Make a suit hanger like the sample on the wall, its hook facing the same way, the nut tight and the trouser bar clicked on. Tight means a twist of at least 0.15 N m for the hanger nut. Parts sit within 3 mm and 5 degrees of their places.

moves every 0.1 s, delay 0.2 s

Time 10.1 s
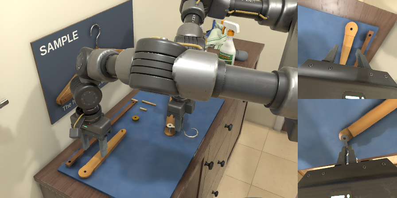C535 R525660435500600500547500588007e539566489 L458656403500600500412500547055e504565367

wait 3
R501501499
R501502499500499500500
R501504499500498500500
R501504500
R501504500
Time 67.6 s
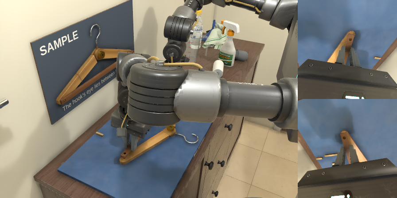C535 R519660482495600506589507456015e550563525 L484660412495600506411493544015e503570353

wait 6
R500501500 L500501500
R500503500 L499503500
R499504500 L498505500
R499505500 L499506500
R500505500 L500506500
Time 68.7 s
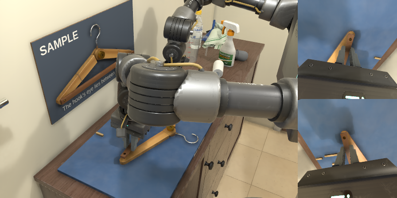C535 R519661482495600506589507455015e549564525 L484661412495600506411493545015e503571353

R501506500 L500506500
R501505500 L500506500
R500505500 L500506500
R500505500 L500505500
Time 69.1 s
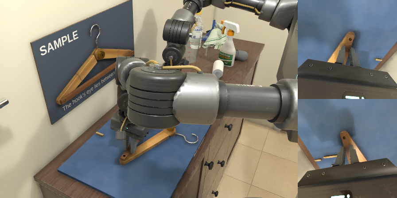C535 R519663482495600506589507455015e549566524 L484663412495600506411493545015e503572354

hold
hold
R499500500 L499500500
hold
hold
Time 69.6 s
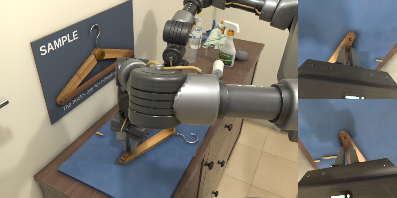C535 R519664482495600506589507455015e549566524 L484664412495600506411493545015e503573354

R500500500
L500501500
hold
R501499500 L500500500
R501497500 L501499500
R500496500 L500497500
R500495500 L500496500
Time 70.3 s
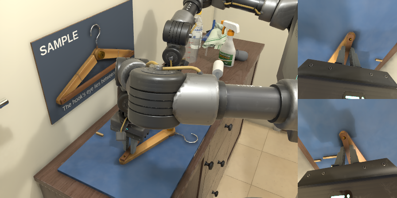C535 R519664482495600506589507455015e549566524 L484664412495600506411493545015e503572354

L500496500
hold
hold
R500499500
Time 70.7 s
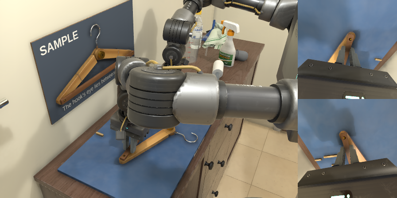C535 R519663482495600506589507455015e549565525 L484663412495600506411493545015e503572353

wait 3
R501501500 L501501500
R500503500 L501503500
R500504500 L501504500
R500504500500500500518 L500503500500500500518
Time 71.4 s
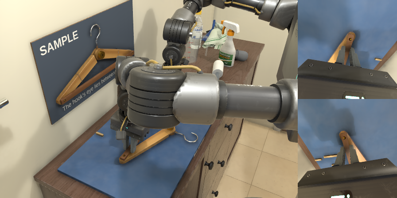C535 R519663482495600506589507456015e549565525 L484663412495600506411493544015e503572353

hold
hold
hold
L500500500
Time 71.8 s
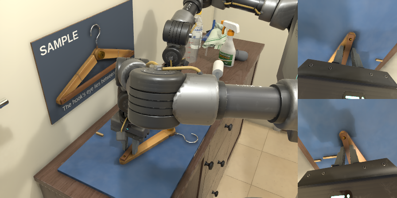C535 R519664482495600506589507456029e549566525 L484664412495600506411493544033e503573354

hold
R500498500 L500498500
R500489500 L500489500
R501478500 L501478499
R504467498 L505467498e503475494
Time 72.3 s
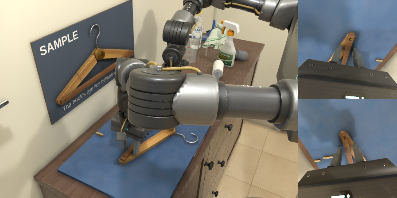C535 R519663482495600506589507456033e549565525 L484663412495600506411493544033e503572353

R508461495 L509461496e506465493
R512458493e509460495 L513458494e508462490
R515460492e511458493 L516460492e509462489
R513467492 L514466493e509466491
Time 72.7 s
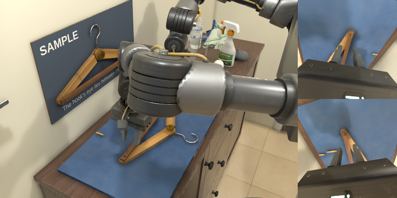C535 R522649481495600506589507456033e552555525 L487649411495600506411492544033e505561351

R511477494 L510476494e508475494
R506488498 L504488497
R502496500
hold
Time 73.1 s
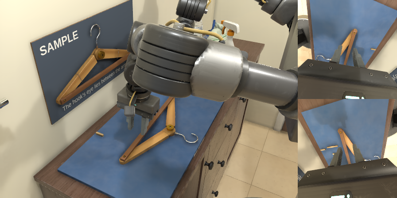C535 R526639478495600506589507456033e555545524 L491639408495600506411492544033e508551348

L500500500
hold
R498506501500500499494 L499506501499500499494
R494517504499500498500 L494517503
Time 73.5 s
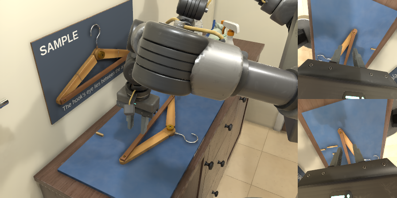C535 R526639478495600506589507456033e555545524 L491639408495600506411493544033e508550348

R490528507497500498500 L489528506498500498500
R486536509496501497500 L486536507497500497500
R487537508 L487537508496500497500
R489534507497500498500 L490535507497500498500
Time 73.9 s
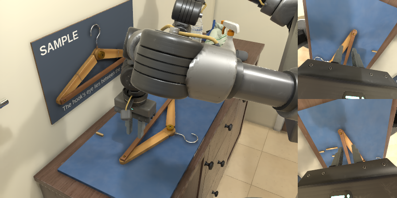C535 R522648480498600503589503455027e553553525 L487648410498600503411496545027e506557353

R493528504e495519501 L493529504498500499500
R497522502499500499500 L497523501
R500517499 L499518500
R501513499 L499514500
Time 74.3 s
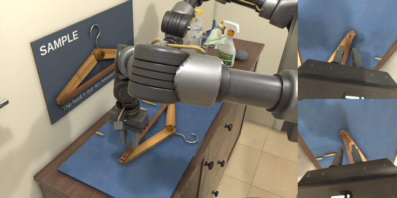C535 R519660482500600500589500455027e551561526 L484660412500600500411500545027e504565360

R500508500 L499509500
R500504501
L500501500
R500500500
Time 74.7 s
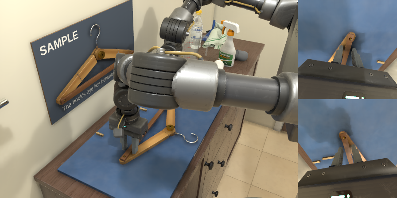C535 R519663482501600500589500455027e550564525 L484664412500600500411500545027e504568361

R500500500500500500473 L500500500500500500473
hold
hold
hold
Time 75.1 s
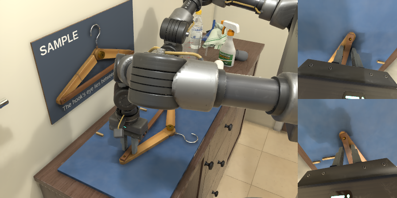C535 R519664482501600500589500455015e550564525 L484664412500600500411500545015e504568361

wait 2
R500498500 L500498500
R500497500 L500497500
R500496499 L500496500
R500496499 L501495500
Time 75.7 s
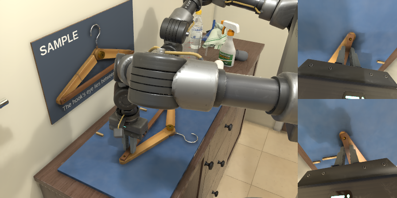C535 R519663482501600500589500455015e550564525 L484663412500600500411500545015e504567360

hold
R500498500
hold
hold
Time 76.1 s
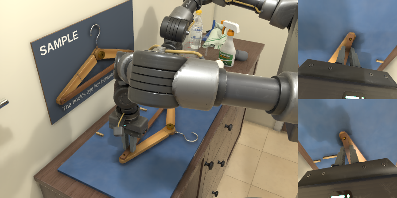C535 R519662482501600500589500455015e550563526 L484662412500600500410500545015e504567360

hold
R500501500 L500502500
R500503500 L500503500
R500504500 L500504500
R500503500499500500518 L500503500500500500518
R501502500
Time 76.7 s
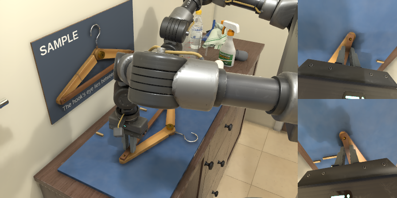C535 R519663482501600500589500455015e550564525 L484663412500600500411500545015e504567360

hold
hold
hold
hold
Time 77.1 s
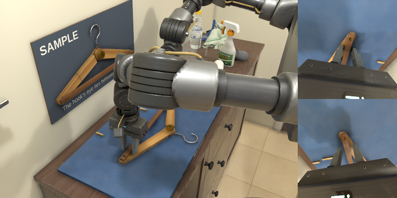C535 R519664482501600500589499455033e550564526 L484664412500600500411500545033e504568360

R500498500 L500499500
R500489500 L500489500e502490501
R500477499 L501478500e503482499
R504467498 L504466498
R508460496 L508461495
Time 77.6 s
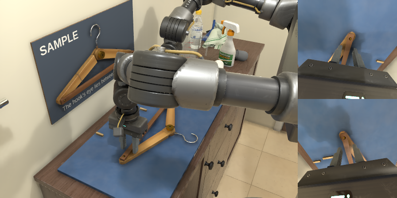C535 R519660482501600500589499455033e551562526 L484660412500600500410500545033e504565360

R513459493e510469501 L512459493
R515460492501500500500 L515460492
R514468493 L513467493
R510477495 L510477495
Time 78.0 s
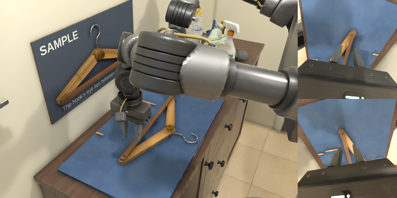C535 R524643480500600500589500455033e554550527 L489643410499600500410499545033e506554355

R505488498 L505488497
R501495499
hold
hold
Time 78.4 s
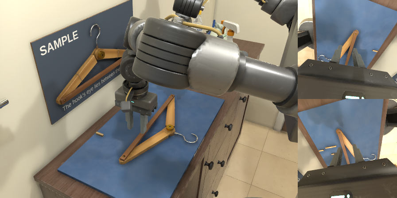C535 R526638479500600501589500455033e556546527 L491639409500600500410500545033e508551353

hold
hold
hold
hold
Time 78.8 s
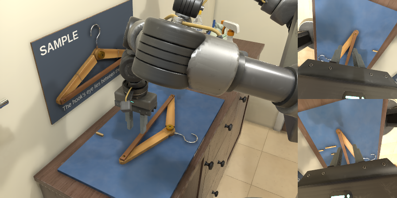C535 R526638479500600501589500455033e556546526 L490639409500600500411500545033e508551353

hold
hold
hold
hold
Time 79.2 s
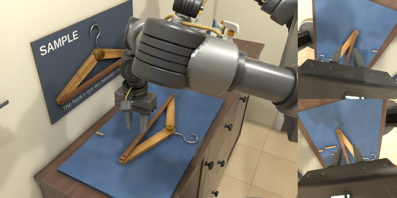C535 R526638479500600501589500455033e556546526 L490639409500600500411500545033e508551353

hold
hold
hold
hold
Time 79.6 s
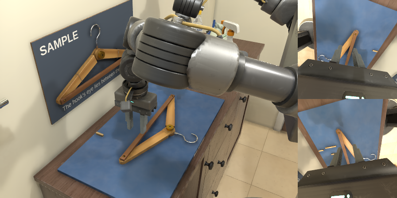C535 R526638479500600501589500455033e556546526 L490639409500600500411500545033e508551353

done
